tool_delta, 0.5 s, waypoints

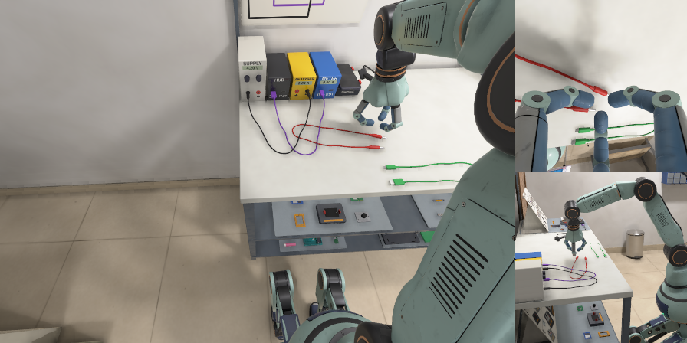R 341 408 427, 29 96 -5, 94 -29 -18, 20, tips 0 -18 133, 16 9 133, -16 9 133. Base. Camera 451, 0 84 55, 100 0 0

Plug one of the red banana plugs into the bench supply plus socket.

R500501502500500500495t500510504i500500500m500500500 B499500500
